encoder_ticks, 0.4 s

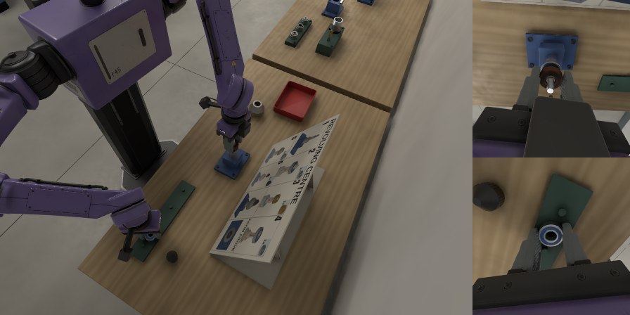R joints 101 67 64 106 -64 -88 -65, 479 -325 21, 0 0 -100, -77 -64 0, 34. L joints 138 -12 27 84 5 -63 52, 516 11 119, 0 0 -100, 0 -100 0, 34. Torso joints 753. Base. Camera 790 -373 809, -29 43 -85, 80 60 3
3202,2805,2774,3255,1315,1052,1304,34,3620,1910,2358,3004,2108,1329,2640,34,753,0,0,2048

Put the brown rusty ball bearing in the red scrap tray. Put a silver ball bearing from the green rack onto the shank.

3203,2814,2796,3261,1333,1026,1311,0,3633,1915,2362,3004,2114,1314,2645,0,752,0,0,2048
